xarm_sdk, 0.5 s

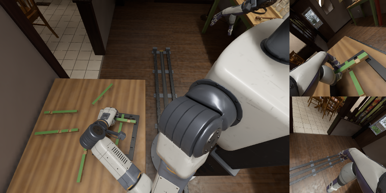R 337 -465 279, 0 0 -100, 100 0 0, 96, tips 15 -12 123, 21 106 124, 4 106 125, -13 107 122, -28 104 102. L 354 296 59, 11 -16 -98, -65 73 -20, 8, tips 15 -36 123, 23 -59 125, 6 -59 124, -10 -43 56, -22 -41 51. Base. Camera 64 362 733, 38 -35 -86, -64 -76 3
right.set_servo_cartesian([337.5, -465.0, 278.9, 180.0, 0.0, 90.0])
right.set_gripper_position(850)
right.move_thumb(15.0, -12.0, 123.1)
right.move_index(21.1, 105.6, 124.2)
right.move_middle(4.0, 106.2, 125.3)
right.move_ring(-12.5, 106.7, 121.6)
right.move_little(-28.1, 104.4, 102.2)
left.set_servo_cartesian([354.1, 295.8, 58.5, -168.7, -1.2, -138.5])
left.set_gripper_position(73)
left.move_thumb(15.3, -35.9, 123.1)
left.move_index(22.9, -59.1, 124.9)
left.move_middle(6.0, -59.3, 124.4)
left.move_ring(-10.1, -42.5, 56.0)
left.move_little(-21.8, -41.4, 50.8)
base.move(0.0, 0.0, 0.0)

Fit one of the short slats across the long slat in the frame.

right.set_servo_cartesian([337.5, -464.9, 278.9, 180.0, 0.0, 90.0])
left.set_servo_cartesian([355.0, 295.2, 49.9, -168.7, -1.1, -137.5])
left.set_gripper_position(0)
left.move_thumb(16.7, -58.1, 114.1)
left.move_index(21.4, -47.2, 120.6)
left.move_middle(5.5, -48.4, 119.1)
left.move_ring(-10.6, -42.1, 56.6)
left.move_little(-21.4, -41.4, 50.7)
base.move(-0.1, 0.1, 0.0)
